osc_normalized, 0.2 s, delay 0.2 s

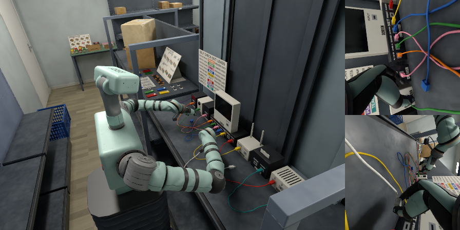R 509 75 50, 57 1 -82, -1 100 0, 5, tips 13 26 104, 15 49 105, 5 37 53. L 523 389 70, 36 61 -71, -86 51 0, 21, tips 13 -16 104, 13 -62 105, 6 -37 62. Base. Camera -13 -774 882, 27 80 -53, 93 -36 -7

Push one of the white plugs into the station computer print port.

[0.160, 0.036, 0.045, 0.004, -0.098, 0.000, 1.00, 0.000, 0.000, 0.000, 0.000, 0.000, 0.000, 0.000, 0.000, 0.000, 0.000, 0.000, 0.000, 0.000, 0.000, 0.000, 0.50, 0.000, 0.000, 0.000, 0.000, 0.000, 0.000, 0.000, 0.000, 0.000, 0.000, 0.000, 0.000]
